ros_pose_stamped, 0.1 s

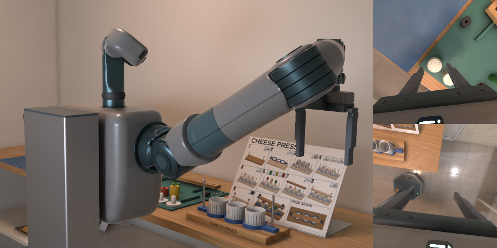R 352 -481 331, 0 0 -100, 0 -100 0, 128. L 510 605 78, 0 0 -100, 77 -64 0, 76. Base. Camera -814 -1181 592, 69 71 -14, 72 -70 1
right_pose: {position: {x: 0.3518, y: -0.4807, z: 0.3307}, orientation: {x: -1.000, y: 0.000, z: 0.001, w: 0.000}}
right_gripper: {position: 0.1280}
left_pose: {position: {x: 0.5096, y: 0.6055, z: 0.0781}, orientation: {x: 0.905, y: 0.426, z: -0.001, w: 0.002}}
left_gripper: {position: 0.0755}
base: {forward: 0.0000, left: 0.0000, turn_left: 0.000}

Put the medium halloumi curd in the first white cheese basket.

right_pose: {position: {x: 0.3518, y: -0.4806, z: 0.3308}, orientation: {x: -1.000, y: 0.000, z: 0.000, w: 0.000}}
left_pose: {position: {x: 0.5092, y: 0.6054, z: 0.0583}, orientation: {x: 0.905, y: 0.426, z: 0.002, w: 0.000}}
base: {forward: -0.0001, left: -0.0001, turn_left: 0.000}
